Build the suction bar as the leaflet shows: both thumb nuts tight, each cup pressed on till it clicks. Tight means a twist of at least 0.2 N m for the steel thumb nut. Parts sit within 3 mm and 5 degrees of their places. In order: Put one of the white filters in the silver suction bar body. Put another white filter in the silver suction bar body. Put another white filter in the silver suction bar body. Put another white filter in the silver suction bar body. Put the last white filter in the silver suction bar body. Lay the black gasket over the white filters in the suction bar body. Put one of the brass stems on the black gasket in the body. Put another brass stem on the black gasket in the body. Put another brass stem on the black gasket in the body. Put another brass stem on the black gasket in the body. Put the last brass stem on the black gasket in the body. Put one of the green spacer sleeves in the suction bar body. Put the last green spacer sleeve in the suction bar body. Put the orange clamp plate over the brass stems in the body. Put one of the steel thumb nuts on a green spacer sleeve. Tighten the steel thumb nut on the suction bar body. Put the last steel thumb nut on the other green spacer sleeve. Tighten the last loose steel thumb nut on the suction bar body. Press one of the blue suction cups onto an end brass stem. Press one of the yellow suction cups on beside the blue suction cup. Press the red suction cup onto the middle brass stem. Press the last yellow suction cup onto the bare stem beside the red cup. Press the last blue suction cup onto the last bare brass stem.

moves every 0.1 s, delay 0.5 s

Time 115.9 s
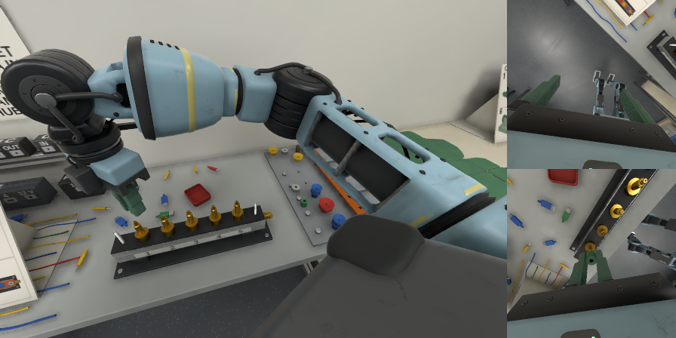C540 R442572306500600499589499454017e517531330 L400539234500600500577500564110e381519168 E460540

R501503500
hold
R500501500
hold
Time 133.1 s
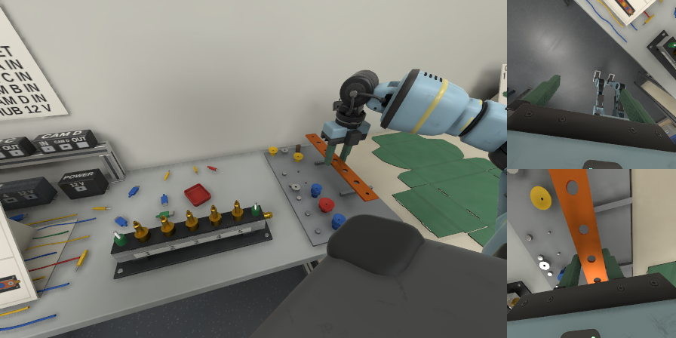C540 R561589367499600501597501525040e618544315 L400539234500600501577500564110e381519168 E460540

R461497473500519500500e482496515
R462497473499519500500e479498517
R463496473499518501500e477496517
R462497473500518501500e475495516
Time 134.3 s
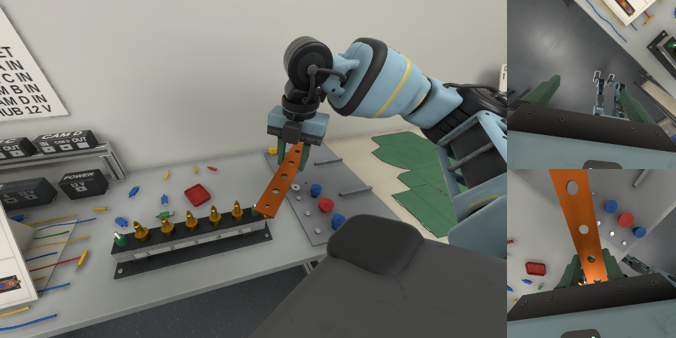C540 R518572336500600500586500449040e590539334 L400539234500600500577500564110e381519168 E460540

R462497473499519500500
R463497473500519500500
R462497473500519500500e455489498
R462499473500518501500e458489496
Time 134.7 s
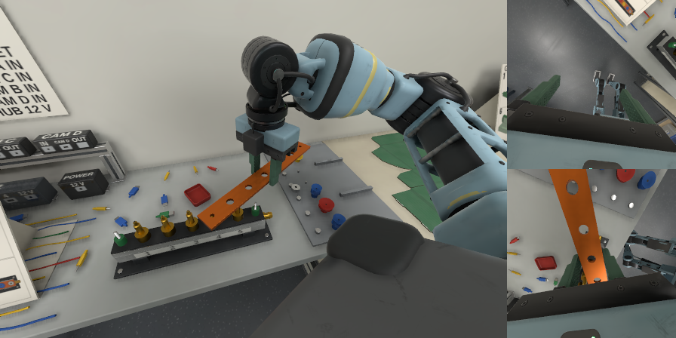C540 R502571325500600501569500428040e572536339 L400539234500600500577500564110e381519168 E460540

R463503474500515501500e459492494
R467508476500512500500
R478514484500507500500
R490518493
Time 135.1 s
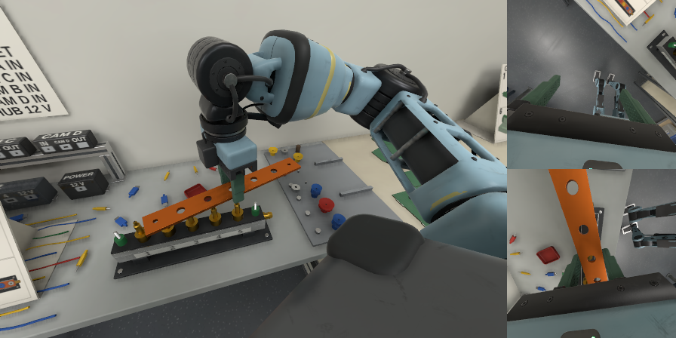C540 R487570315500600500549499413040e558533340 L400539234500600500577500564110e381519168 E460540

R498514499
R500507500500500501500
R500503500
R500501500
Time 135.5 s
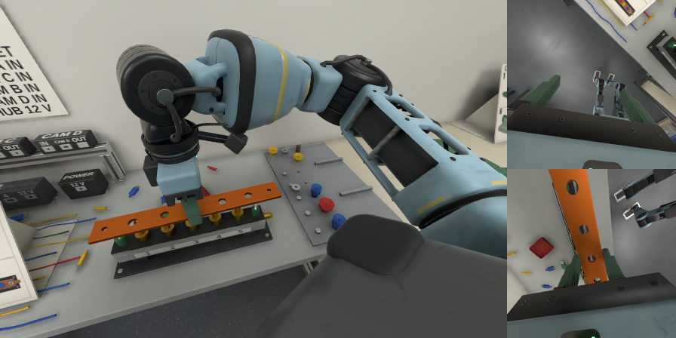C540 R472571304500600499527499404040e540530338 L400539234500600501577500564110e381519168 E460540

hold
hold
hold
R499501507
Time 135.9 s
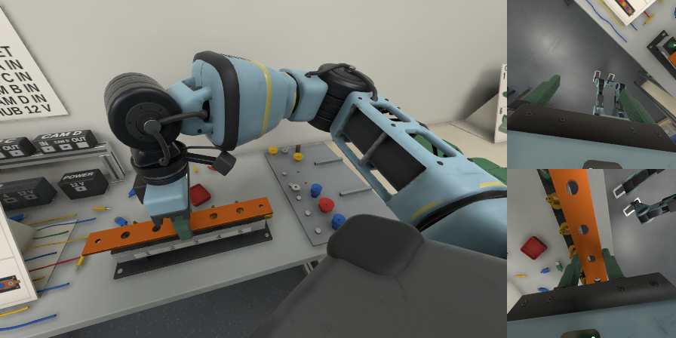C540 R469577302500600500525500403040e537533338 L400539234500600500577500564110e381519168 E460540

R497502514500500499500
R496503519
R495503519501499499500
R496503515
R498502510
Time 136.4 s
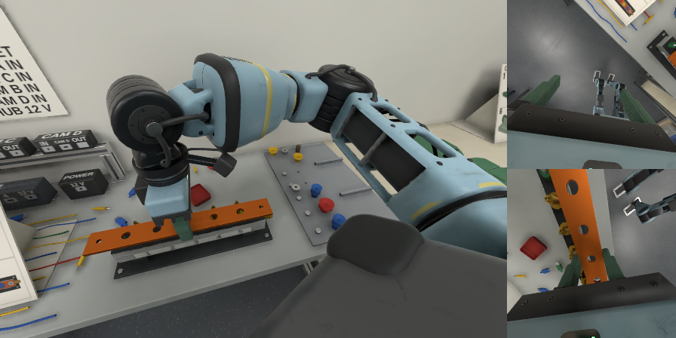C540 R469578302500600500525500403040e537533338 L400539234500600501577500564110e381519168 E460540

R499502506
hold
R500502501
R500504500
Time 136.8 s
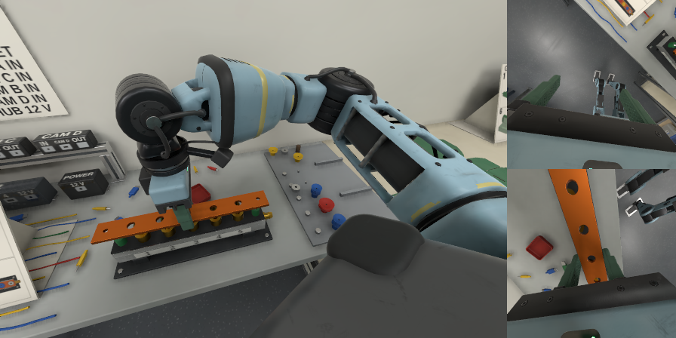C540 R467579310501600500526500403040e538535338 L400539234500600501577500564110e381519168 E460540

R500507500
R500508500
R500509500
R500510499
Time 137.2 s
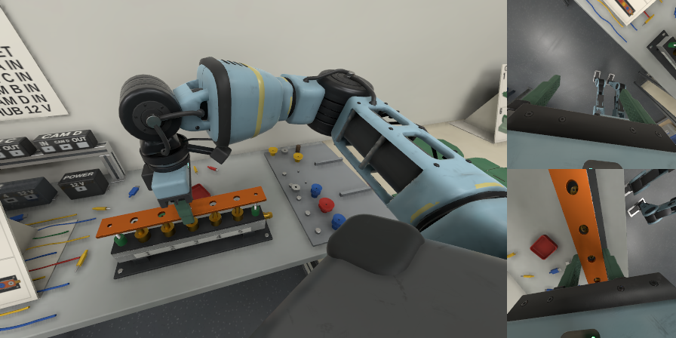C540 R467580312501600500526500403040e538535338 L400539234500600501577500564110e381519168 E460540

R500510499
R500509500
hold
hold
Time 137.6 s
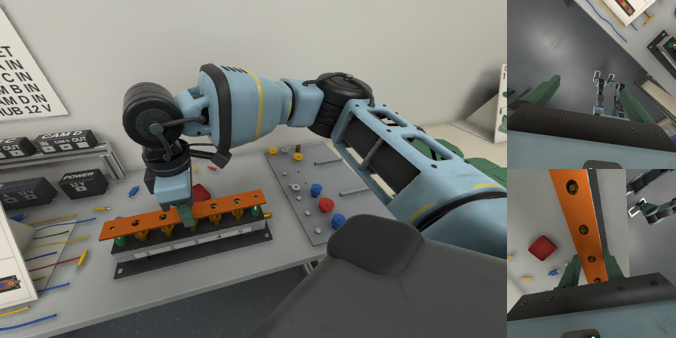C540 R467583312501600500526500403040e538536338 L400539234500600501577500564110e381519168 E460540

hold
hold
R500505500
R501510500
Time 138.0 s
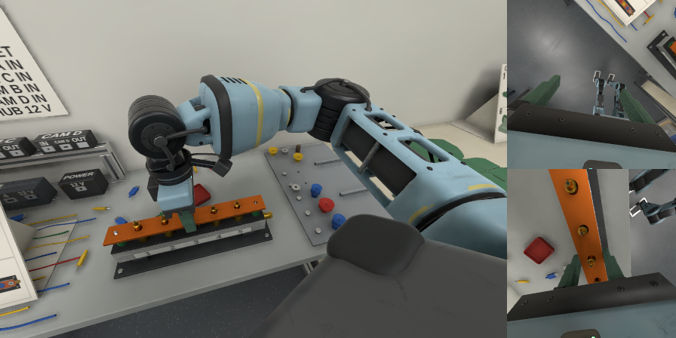C540 R467587312501600500526500403040e538539339 L400539234500600501577500564110e381519168 E460540

R501508500
hold
hold
R500503500500500499515
R500503500500500499508
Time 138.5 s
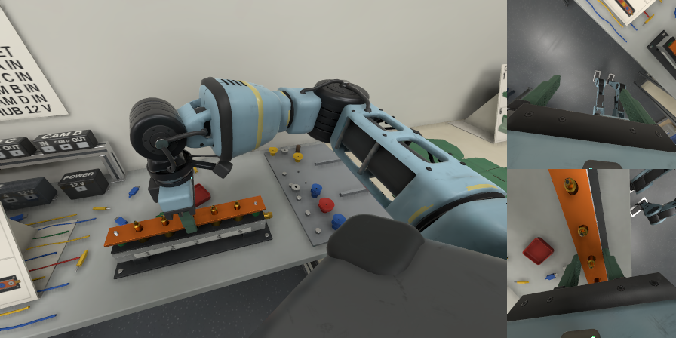C540 R467588312501600500526500403040e538539339 L400539234500600501577500564110e381519168 E460540

hold
hold
R500497500
R500485500e502489500
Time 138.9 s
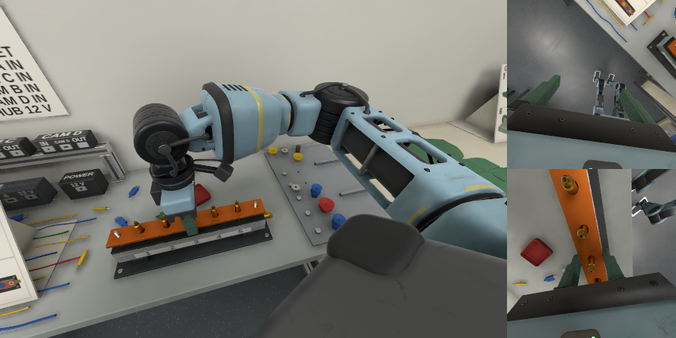C540 R467590312501600500526500403040e538540339 L400539234500600501577500564110e381519168 E460540

R501471501500501500500e502482499
R507462504500504500500e509480500
R516461510500508500500
R529474518500512500500
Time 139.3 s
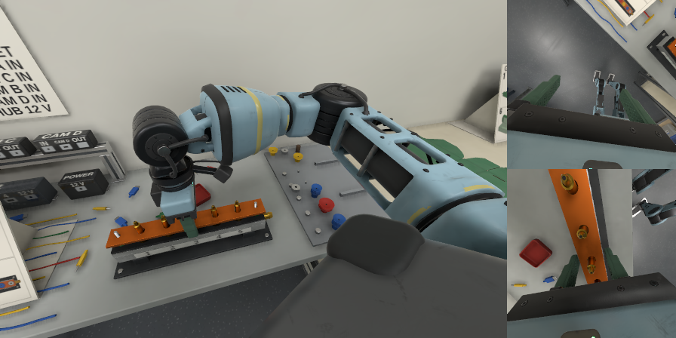C540 R467590312501600500526500403048e538541339 L400539234500600501577500564110e381519168 E460540

R539489525500515501500
R545498529500517500500
R545501529500517500488
R545502528500516500500
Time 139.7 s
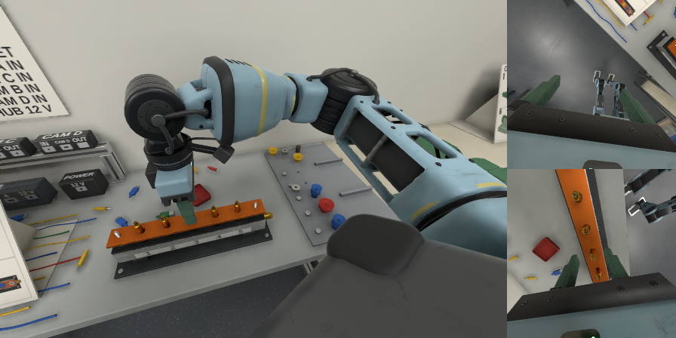C540 R469578313501600500522500402048e539535339 L400539234500600501577499564110e381519168 E460540

R545502529500516500500e550504493
R545502529500516500500e548504491
R545502528500516500500e547505488
R545505529500517500500
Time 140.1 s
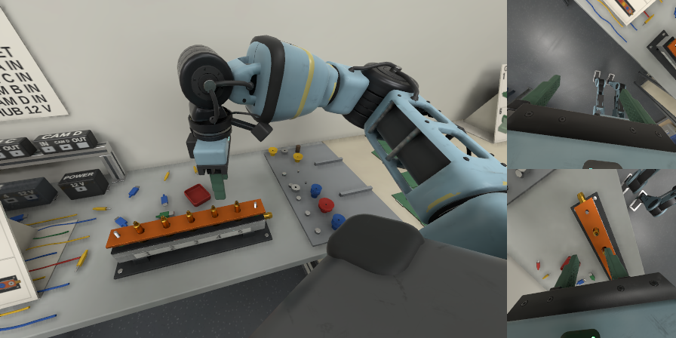C540 R485573324500600500499500400048e556533340 L400539234500600501577500564110e381519168 E460540

R544508528500516500500
R543514527500516500500
R540521525501516500500
R531531520501513499500
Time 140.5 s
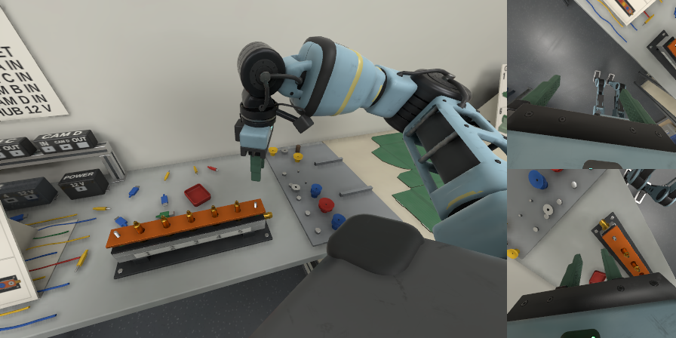C540 R505574336499600500476500403036e578535338 L400539234500600501577499564110e381519168 E460540

R521537513501509499500
R510534506500504500500
R504526502
R500515500
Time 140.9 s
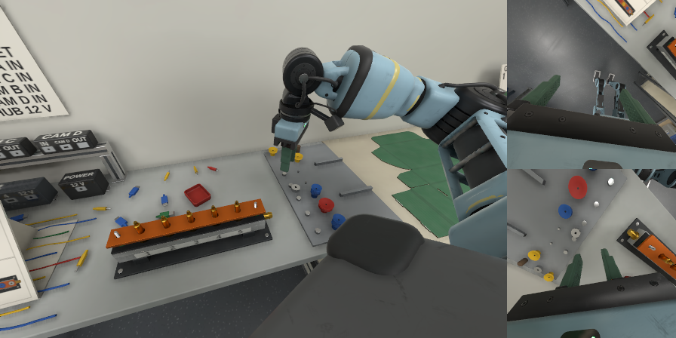C540 R525580349499600500450499413036e599541329 L400539234500600501577499564110e381519168 E460540

R499507500
R499503500
R500501500
hold
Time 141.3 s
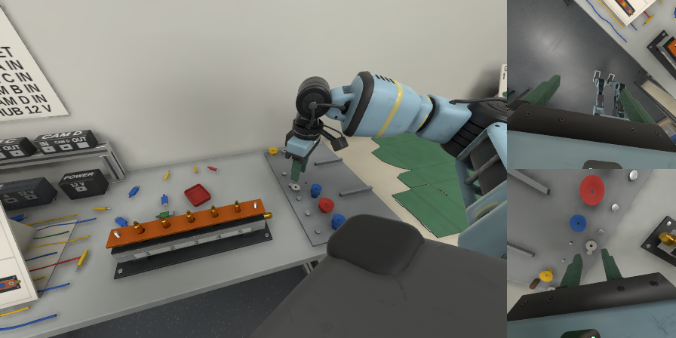C540 R531594353499600500443500418036e604544326 L400539234500600501577500564110e381519168 E460540

hold
R501511500
R501522499
R501525499
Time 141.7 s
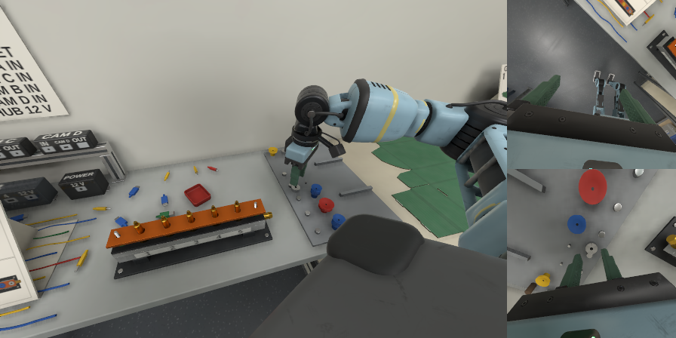C540 R531596353499600500443500418036e604545326 L400539234500600501577500564110e381519168 E460540

R500520500
R500512500
R500506500
hold
hold
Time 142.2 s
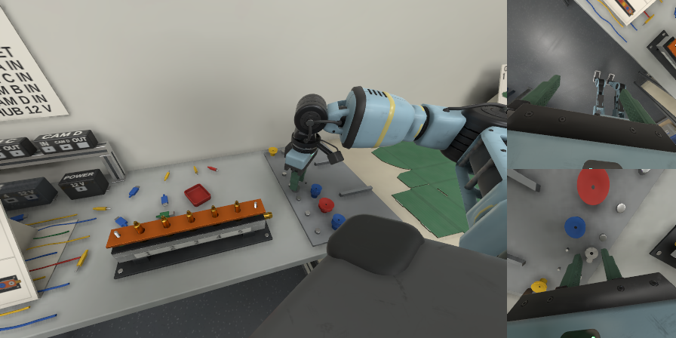C540 R531602353499600500443500418036e604546326 L400539234500600501577500564110e381519168 E460540

R500500500500500500477
hold
hold
hold
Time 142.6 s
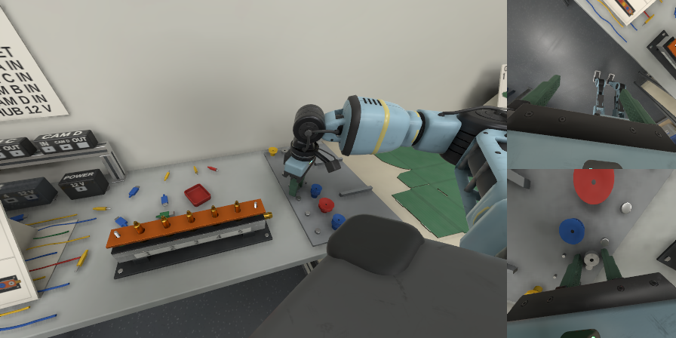C540 R531607353499600500443500418036e604547326 L400539234500600501577500564110e381519168 E460540

hold
hold
R500486500
R500471500
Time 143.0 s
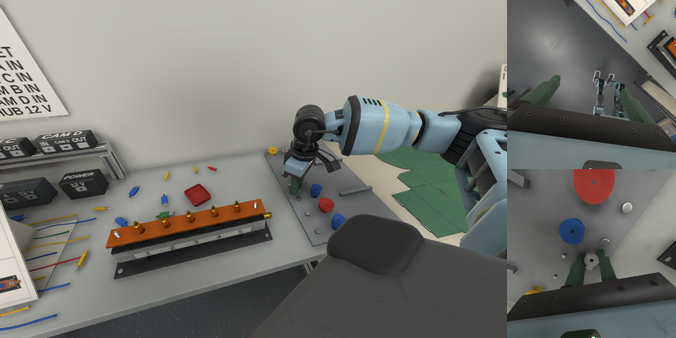C540 R531607353499600500443500418025e604547326 L400539234500600501577500564110e381519168 E460540

R499457500e500489501
R498450499e498487502
R491451496500497500500
R481458491500493499500
R467471484500489499500
R456485479499488500500
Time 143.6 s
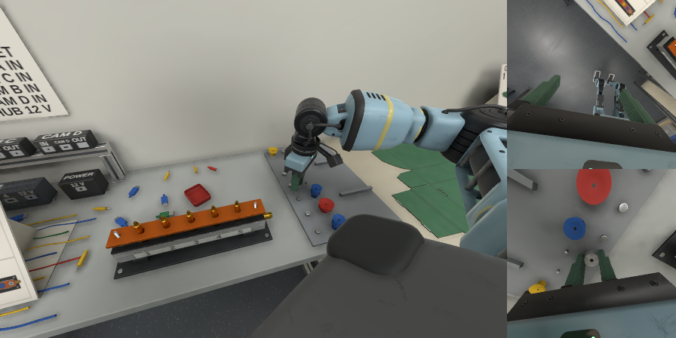C540 R531601353499600501443500418025e605546326 L400539234500600500577500564110e381519168 E460540

R451494476499487500500e459491519
R451496476500487500500e457491517
R451496475500487500500e455492515
R451497475500487500500e453494512
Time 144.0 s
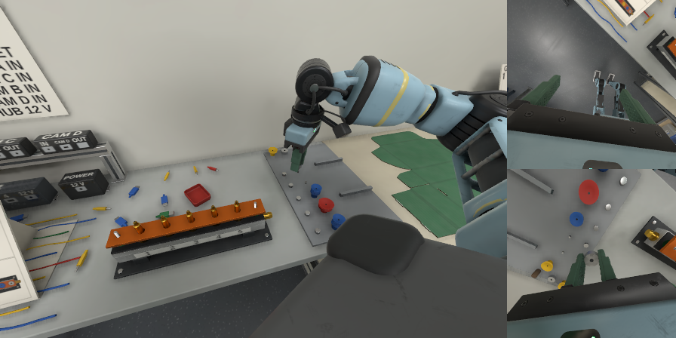C540 R527581351499600501448500415025e601541328 L400539234500600500577500564110e381519168 E460540

R451497475500487500500e451493509
R451497475500487501500e450493505
R451497475500487501500e450493502
R451497475500487500500e448495499
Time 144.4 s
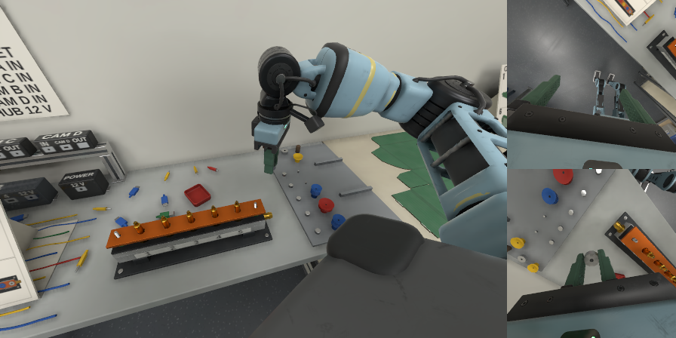C540 R505576340500600500467500406025e578536338 L400539234500600500577500564110e381519168 E460540

R451497476500487500500e448495495
R451497476500487500500e449495491
R451497475500487500500e449496488
R451497475500487500500e450496484
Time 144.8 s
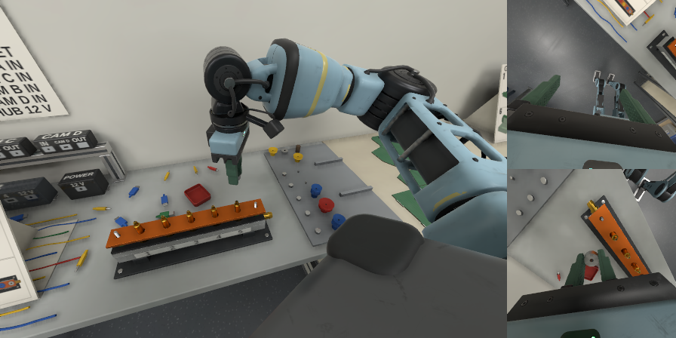C540 R487575330500600500483500401025e562534340 L400539234500600500577500564110e381519168 E460540

R451497476500487501500e452496480
R451498476500487501500
R454503477501489501500
R458508479501492501500
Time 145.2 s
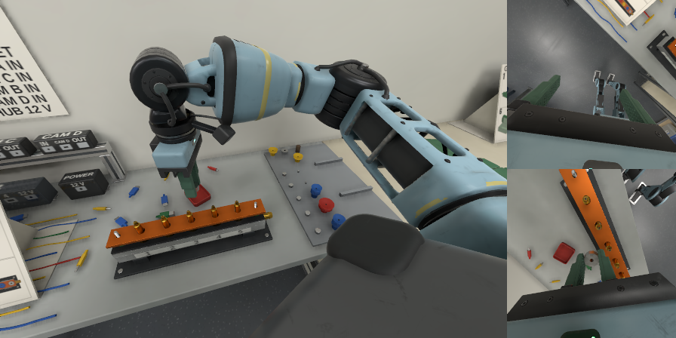C540 R463573318501600500505500400025e534531337 L400539234500600501577500564110e381519168 E460540

R473515486500495500500
R488519494
R497515500
R500508501
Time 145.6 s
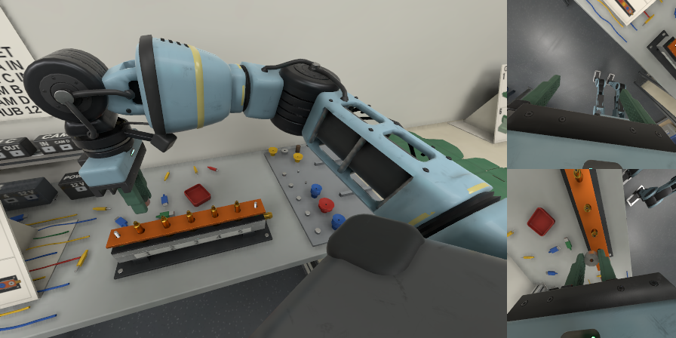C540 R445572309501600499522499403025e518530330 L400539234500600500577500564110e381519168 E460540

hold
R500502500
hold
hold
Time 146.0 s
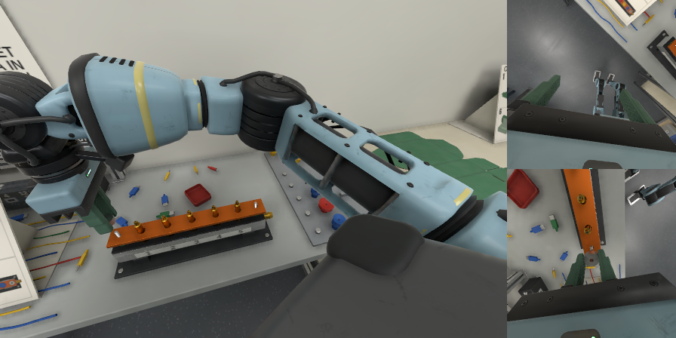C540 R432578303501600500530500405025e506533323 L400539234500600501577500564110e381519168 E460540

hold
R501504500
R501507499
R501507499
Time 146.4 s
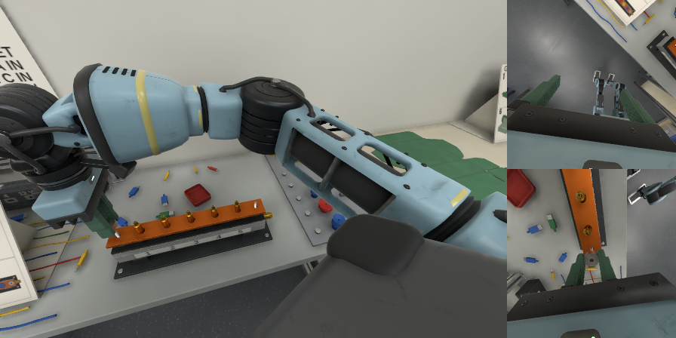C540 R432580303501600500530500405025e506534323 L400539234500600501577500564110e381519168 E460540

R500505500
R500506500
R500506500
R500506500
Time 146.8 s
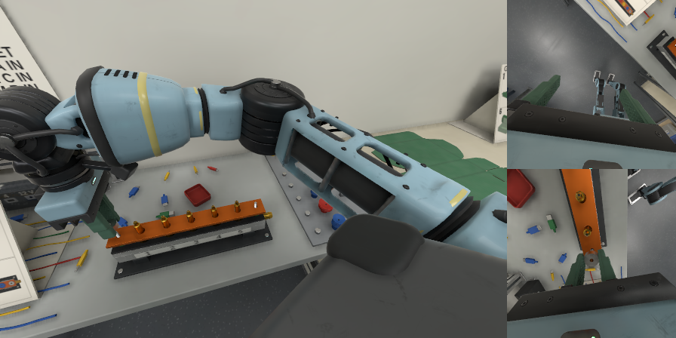C540 R432582303501600500530500405025e506534323 L400539234500600501577500564110e381519168 E460540

R500506500
hold
hold
R500502500500522500500
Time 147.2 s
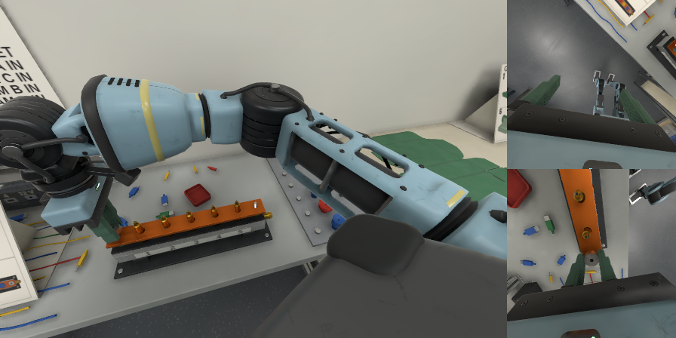C540 R432584303501600500530500405025e506536323 L400539234500600501577500564110e381519168 E460540

R500502500501544500500
R500502500501553500500
R500502500501553501500
R500502500501553501500
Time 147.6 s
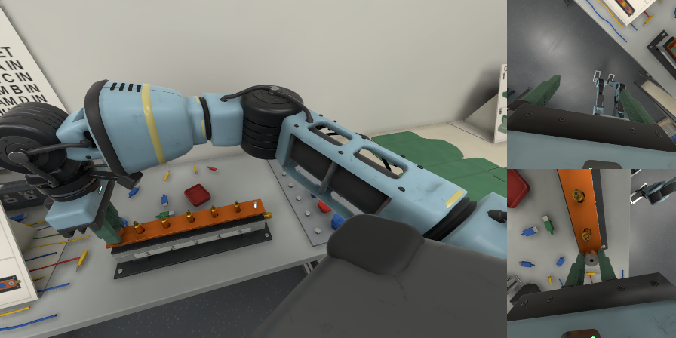C540 R432586303501600500530500405024e506537323 L400539234500600501577500564110e381519168 E460540

R500502501501554500500e499496499
R500502501500554500500
R500502501501554500500
R500502501501553500500
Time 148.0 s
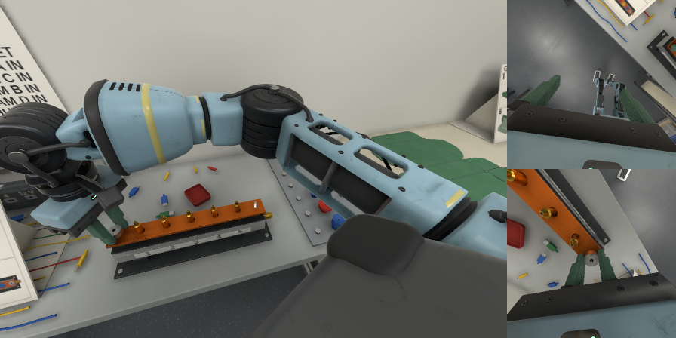C540 R432586303500600500462500408024e506536324 L400539234500600501577500564110e381519168 E460540

R501502501501554500500
R501502501500554500500e499494499
R501502501500554500500
R501502501501554499500
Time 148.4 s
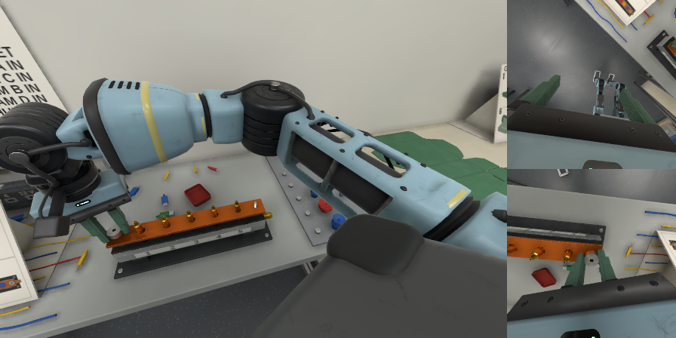C540 R432586303500600500412500453024e506535324 L400539234500600501577500564110e381519168 E460540

R501502501501550499514
R501501501500532500510
R500500500500508501500
R500499500500479500500
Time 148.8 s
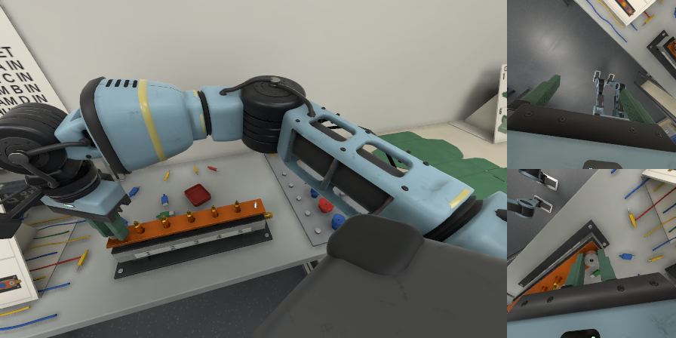C540 R432586302500600500404500530024e506534323 L400539234500600501577499564110e381519168 E460540

R500500500500456500500
R500500500499445500500
R500500500500444500500
R500500500500444500500
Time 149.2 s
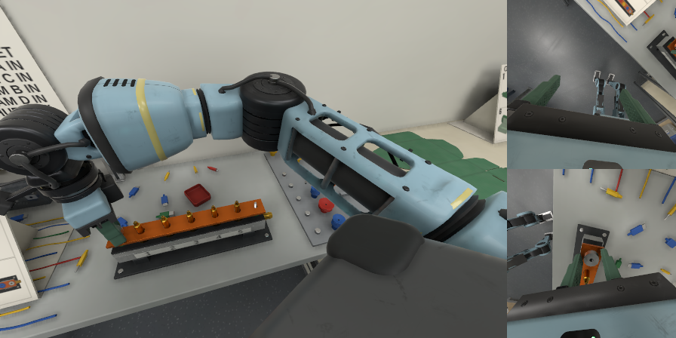C540 R432586303500600500436500577034e506532323 L400540234500600500577500564110e381519168 E460540

R500500500500443499500
R500500500500443499500
R500500500500444500500
R500500500499444500500
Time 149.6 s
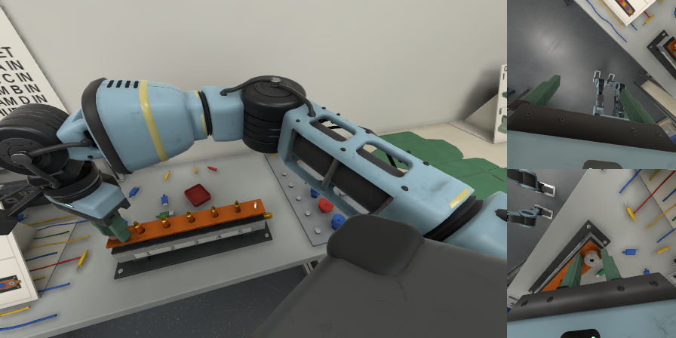C540 R432586303500600500401500513034e507534323 L400539234500600501577500564110e381519168 E460540

R500500500499444500500
R500500500500444500500
R500500500500444500500
R500500500500444500500
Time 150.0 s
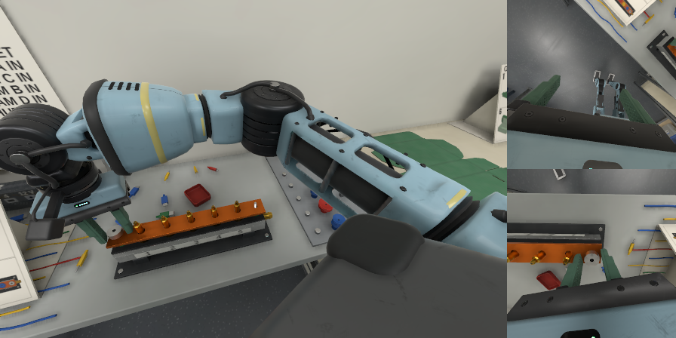C540 R432586303500600500418500443034e506535323 L400539234500600501577500564110e381519168 E460540

R500500500500444500500
R500500500500443500500
R500500500499443500500
R500500500499444500500
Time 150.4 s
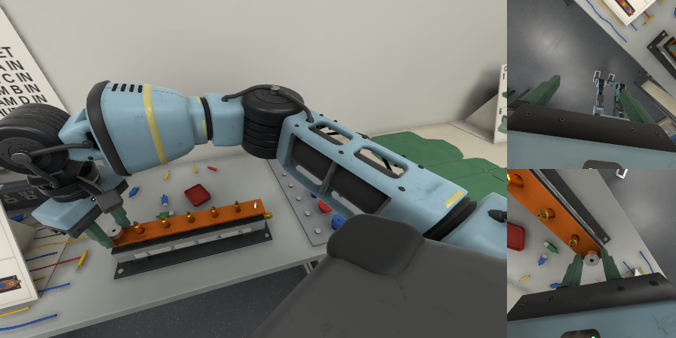C540 R432586303500600500486500401034e507537324 L400539234500600501577500564110e381519168 E460540

R500500500500444500500
R500500500500444500500
R500500500500444499500
R500500500500443499500
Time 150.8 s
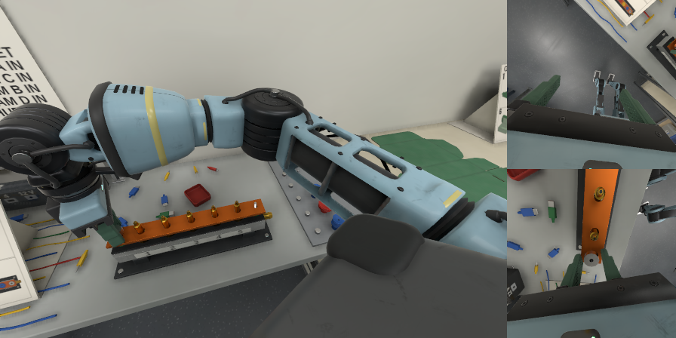C540 R432586303500600499572500431034e506538324 L400540234500600501577500564110e381519168 E460540

R500500500500444500500
R500500500500444500500
R500500500500451500479
R500500499500490500500e500497500
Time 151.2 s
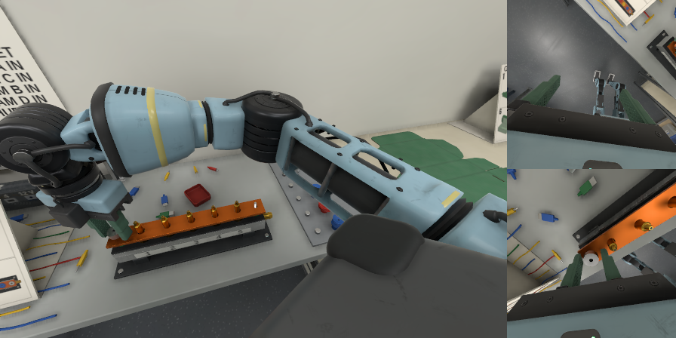C540 R432586303500600499600500507034e506539324 L400539234500600501577500564110e381519168 E460540

R500501500500532500500
R500500500500552500500
R500500500500556500500
R500500500500557500500
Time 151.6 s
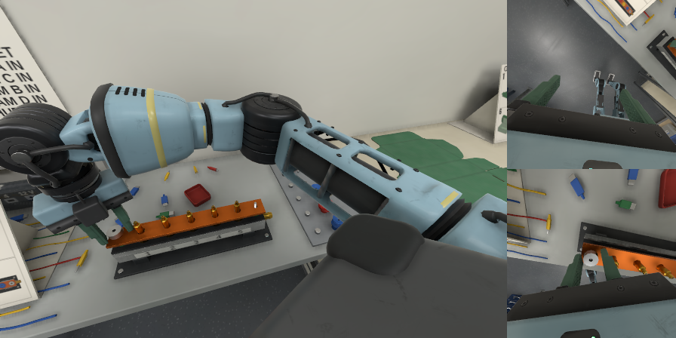C540 R432586303500600500565500576029e506540324 L400539234500600501577500564110e381519168 E460540

R500500500500556500500
R500500500500556500500
R501500500501556500500
R501500500501556500500e501495500
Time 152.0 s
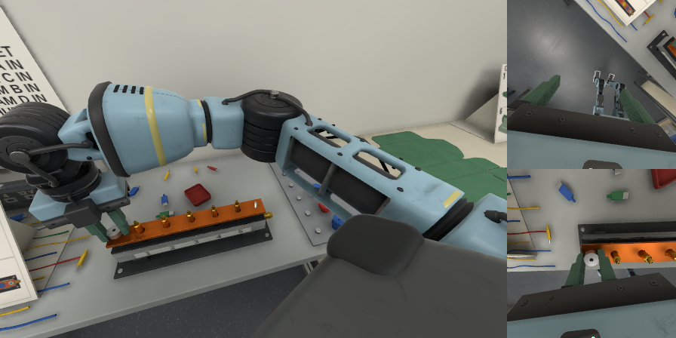C540 R432586302500600499597500524024e506539324 L400539234500600501577500564110e381519168 E460540

R501500500500556500500
R501500500500557500500
R501500500501557500500
R501500500501557500500
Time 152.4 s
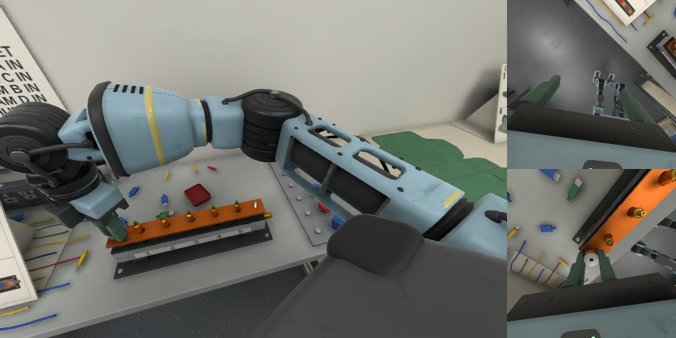C540 R432586302500600499583500444024e506538324 L400539234500600501577500564110e381519168 E460540

R501500500500556500500
R501500500500556500500e501494500
R501500500501557500500
R501500500501556500500
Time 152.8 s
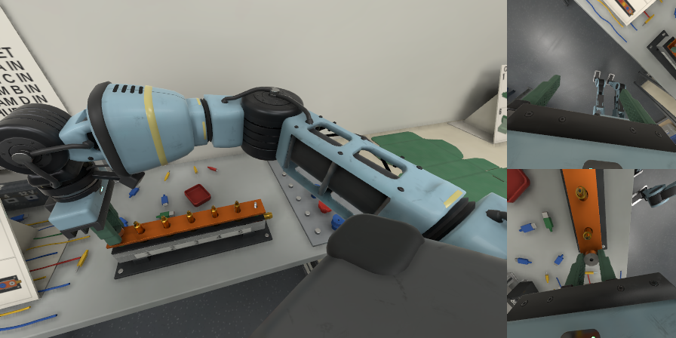C540 R432586303500600500514500401024e506537324 L400540234500600500577500564110e381519168 E460540

R501500500500556500500
R501500500500556500500
R501500500500556500500
R501500500500557500500
